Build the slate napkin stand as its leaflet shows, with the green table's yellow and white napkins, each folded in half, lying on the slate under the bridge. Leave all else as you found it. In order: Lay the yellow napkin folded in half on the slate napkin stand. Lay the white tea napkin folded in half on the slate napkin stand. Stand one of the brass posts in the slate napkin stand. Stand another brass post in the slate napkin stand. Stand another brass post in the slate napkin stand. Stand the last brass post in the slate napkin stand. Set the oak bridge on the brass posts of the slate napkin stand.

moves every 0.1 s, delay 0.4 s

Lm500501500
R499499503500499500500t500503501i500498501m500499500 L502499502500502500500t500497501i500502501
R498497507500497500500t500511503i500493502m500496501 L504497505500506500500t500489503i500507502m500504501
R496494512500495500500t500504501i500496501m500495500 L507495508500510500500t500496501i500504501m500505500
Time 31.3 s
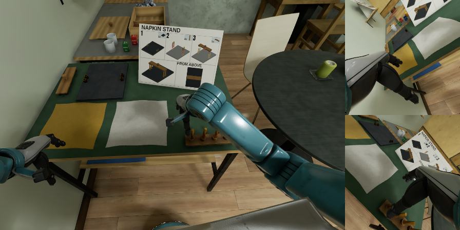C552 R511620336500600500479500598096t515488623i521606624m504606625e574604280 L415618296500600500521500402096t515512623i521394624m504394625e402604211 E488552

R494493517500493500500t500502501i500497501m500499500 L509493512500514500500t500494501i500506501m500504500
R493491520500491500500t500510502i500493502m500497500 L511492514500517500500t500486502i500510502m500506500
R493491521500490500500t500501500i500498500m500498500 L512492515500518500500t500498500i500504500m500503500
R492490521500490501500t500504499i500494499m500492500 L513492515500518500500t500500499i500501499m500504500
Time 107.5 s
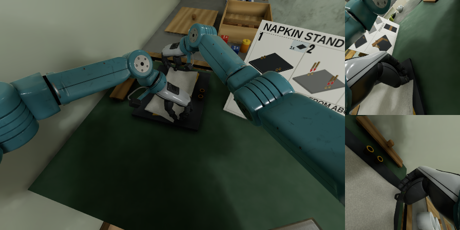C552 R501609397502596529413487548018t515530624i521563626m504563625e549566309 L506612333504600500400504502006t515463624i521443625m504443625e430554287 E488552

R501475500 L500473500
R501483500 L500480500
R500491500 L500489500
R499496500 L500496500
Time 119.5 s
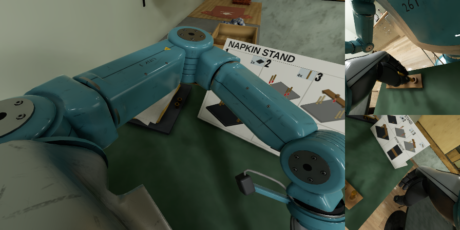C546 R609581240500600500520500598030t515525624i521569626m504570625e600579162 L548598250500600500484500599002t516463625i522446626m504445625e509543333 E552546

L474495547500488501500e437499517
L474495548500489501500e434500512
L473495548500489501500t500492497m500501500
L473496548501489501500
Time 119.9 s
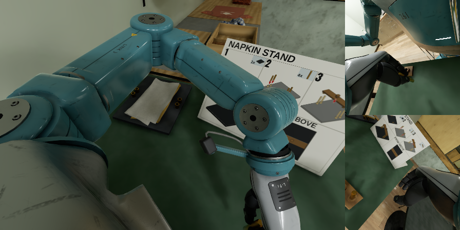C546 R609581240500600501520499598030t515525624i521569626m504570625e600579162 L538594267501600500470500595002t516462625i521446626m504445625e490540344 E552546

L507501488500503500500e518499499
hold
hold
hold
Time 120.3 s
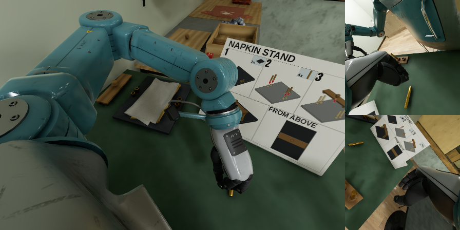C546 R609581240500600501520499598030t515525624i521569626m504570625e600579162 L527591288501600499454501589000t516458623i520449625m504448624e461540349 E552546

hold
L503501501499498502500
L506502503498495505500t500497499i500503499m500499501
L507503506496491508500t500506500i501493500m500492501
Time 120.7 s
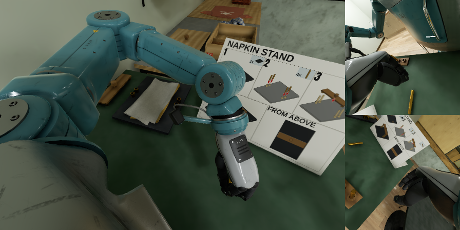C546 R609581240500600500520500598030t515525624i521569626m504570625e599579162 L530592282500600499458501591000t516458623i520449625m504448624e465539349 E552546

L509504507495489509500t499505501i501495500m500495501
L510504508494488510500t499510501i501490500m500491501
L510504508493487510500t500504501i500496501m500497501
L510504509492487510500t500508500i500492500m500493500
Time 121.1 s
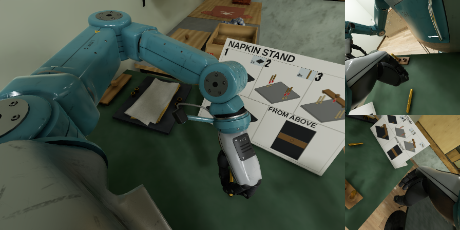C546 R609581240500600500520500598030t515525624i521569626m504570625e600579162 L531592283496600497453501588000t516459623i520448625m504448624e466540349 E552546

L511505509492487509500t500502500i500498500m500498500
L510506509492487509500t500507500i500493500m500493500
L510508509491487509500t500502500i500498500m500498500
L509510510491487508500t500507500i500493500m500494500
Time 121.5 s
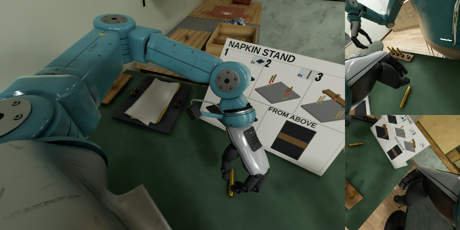C546 R609581240500600500520500598030t515525624i521569626m504570625e600579162 L534594286483597486438501578012t515467624i521440626m504439626e468541349 E552546

L509511510491487507500t500510500i500490500m500490500e497507500
L508512510490486507500t500516500i500485500m500485500e496507500
L508513509490486506500t500515500i500486500m500486500
L508515510490486506500m500491500
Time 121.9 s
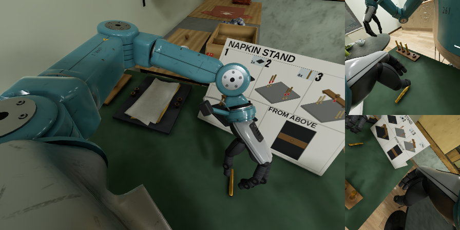C546 R609581240500600500520500598030t515525624i521569626m504570625e600579162 L539597289474591469424500565023t515472624i521434626m504434625e469545349 E552546

L508514510490486505500
L507513509490487504500
L506512508491488504500
L504512506493491503500
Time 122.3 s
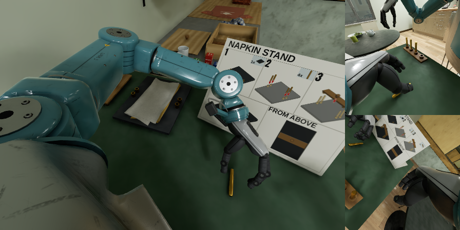C546 R609581240500600500520500598030t515525624i521569626m504570625e600579162 L542602293473583451412501548054t515488624i521419626m504418625e468548349 E552546

L503510504495494501500
hold
L501502501
L500500500500500500500
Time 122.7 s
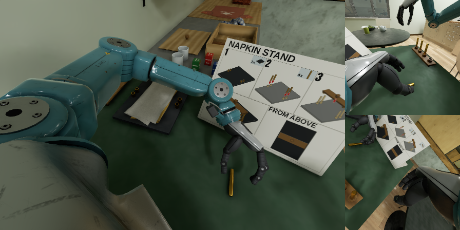C546 R609581240500600500520500598030t515525624i521569626m504570625e600579162 L545607296479573435405500531060t515491624i521416626m504416625e465554348 E552546

hold
hold
hold
Li499498500
Lt500505501i498493501m500512496
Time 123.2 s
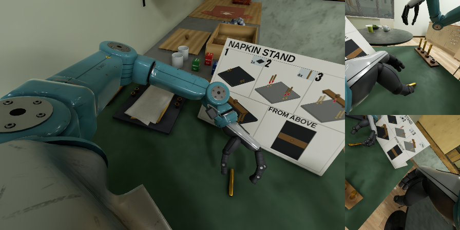C546 R609581240500600500520500598030t515525624i521569626m504570625e600579162 L546609296481571432404500528060t515491624i521416626m504416625e465556348 E552546

Lt500513500i496486500m501530480
Lt500518499i495484499m502536462
Lt500516498i496486497m502527459
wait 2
Lm500501494
